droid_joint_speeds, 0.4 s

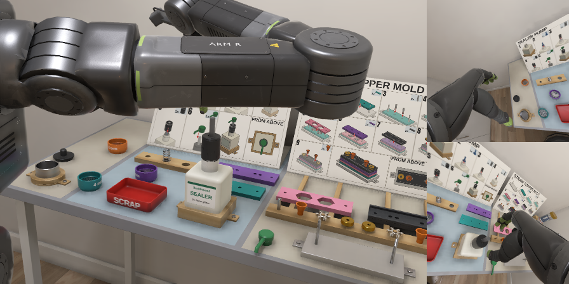R joints 43 91 -27 134 64 -93 78, 353 -415 262, 0 0 -100, 78 -62 0, 63, tips 15 8 124, 24 85 126, 6 86 125, -10 40 66, -21 39 59. L joints 103 -8 -50 68 46 -115 56, 498 -81 471, 0 0 -100, -100 0 0, 96, tips 15 12 123, 21 -106 124, 4 -106 125, -13 -107 122, -28 -104 102. Torso joints 316. Camera -523 -413 516, 93 0 -36, 2 -100 5

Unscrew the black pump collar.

[0.18, -0.37, -0.19, -0.02, -0.27, -0.54, 0.41, 0.34, 0.000, 0.000, 0.000, 0.000, 0.000, 0.000, 0.000, 0.000, 0.000, 0.000, 0.000, 0.000, 0.000, 0.000, 0.000, 0.01, 0.00, 0.00, -0.01, 0.00, 0.00, 0.00, 0.00, 0.000, 0.000, 0.000, 0.000, 0.000, 0.000, 0.000, 0.000, 0.000, 0.000, 0.000, 0.000, 0.000, 0.000, 0.000, -0.002]
